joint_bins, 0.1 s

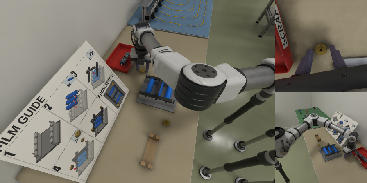R joints -41 99 100 98 82 79 -154, 760 -67 24, 0 0 -100, -99 -14 0, 40. Torso joints 602. Base. Camera 590 429 576, 22 -52 -82, -94 -33 -4

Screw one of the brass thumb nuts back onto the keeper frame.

128 127 129 128 129 127 128 93 128 128 128 128
